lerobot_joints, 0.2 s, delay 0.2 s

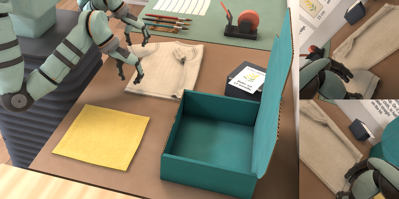R joints 13 18 -39 133 35 -124 87, 356 -98 35, 0 0 -100, 100 0 0, 29, tips 13 18 105, 18 60 105, 3 60 105. L joints 3 13 -43 139 24 -133 97, 310 114 36, 1 -1 -100, -97 -24 0, 35, tips 13 -16 105, 18 -63 105, 3 -63 105. Torso joints 246. Base. Camera 657 -894 642, -22 74 -63, 96 28 0
{"right_j1.pos": 13.2, "right_j2.pos": 17.8, "right_j3.pos": -38.6, "right_j4.pos": 133.3, "right_j5.pos": 34.8, "right_j6.pos": -124.2, "right_j7.pos": 86.6, "right_grip.pos": 37, "right_thumb_x.pos": 12.9, "right_thumb_y.pos": 18.3, "right_thumb_z.pos": 104.5, "right_index_x.pos": 17.8, "right_index_y.pos": 60.4, "right_index_z.pos": 105.1, "right_middle_x.pos": 3.3, "right_middle_y.pos": 60.2, "right_middle_z.pos": 105.0, "left_j1.pos": 3.1, "left_j2.pos": 12.8, "left_j3.pos": -42.5, "left_j4.pos": 139.3, "left_j5.pos": 23.6, "left_j6.pos": -133.4, "left_j7.pos": 97.3, "left_grip.pos": 43, "left_thumb_x.pos": 12.7, "left_thumb_y.pos": -15.6, "left_thumb_z.pos": 104.7, "left_index_x.pos": 17.6, "left_index_y.pos": -62.8, "left_index_z.pos": 105.3, "left_middle_x.pos": 3.3, "left_middle_y.pos": -62.9, "left_middle_z.pos": 105.3, "t1.pos": 245.8, "forward.pos": 0.0, "left.pos": 0.0, "turn_left.pos": 0.0}

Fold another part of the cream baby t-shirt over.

{"right_j1.pos": 13.2, "right_j2.pos": 18.2, "right_j3.pos": -39.0, "right_j4.pos": 132.9, "right_j5.pos": 34.2, "right_j6.pos": -123.2, "right_j7.pos": 86.6, "right_grip.pos": 37, "right_thumb_x.pos": 13.1, "right_thumb_y.pos": 17.5, "right_thumb_z.pos": 104.4, "right_index_x.pos": 17.8, "right_index_y.pos": 60.9, "right_index_z.pos": 105.0, "right_middle_x.pos": 3.2, "right_middle_y.pos": 60.1, "right_middle_z.pos": 105.0, "left_j1.pos": 2.1, "left_j2.pos": 12.5, "left_j3.pos": -43.5, "left_j4.pos": 139.3, "left_j5.pos": 21.8, "left_j6.pos": -133.5, "left_j7.pos": 98.5, "left_grip.pos": 43, "left_thumb_x.pos": 12.8, "left_thumb_y.pos": -15.0, "left_thumb_z.pos": 104.5, "left_index_x.pos": 17.7, "left_index_y.pos": -63.4, "left_index_z.pos": 105.0, "left_middle_x.pos": 3.6, "left_middle_y.pos": -62.3, "left_middle_z.pos": 105.1, "t1.pos": 245.8, "forward.pos": -0.1, "left.pos": 0.0, "turn_left.pos": 0.0}
